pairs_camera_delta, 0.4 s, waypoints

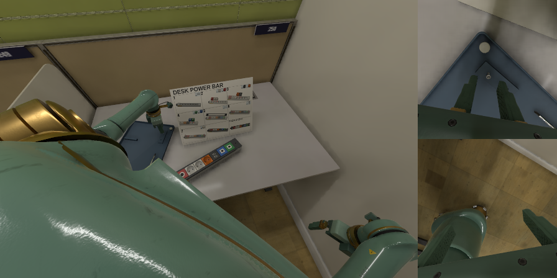R 436 361 507, 0 57 82, 80 50 -35, 110. L -270 -59 793, 0 58 82, 34 77 -54, 33. Base. Head 37 56. Camera 1424, 0 -56 -83

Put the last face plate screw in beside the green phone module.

R: position x=+0 y=+0 z=+0 | L: position x=+5 y=+9 z=+14 rotation rx=+0.6 ry=+0.0 rz=+0.0 grip=-12 | base forward=+0 left=+0 turn_left=+0.0
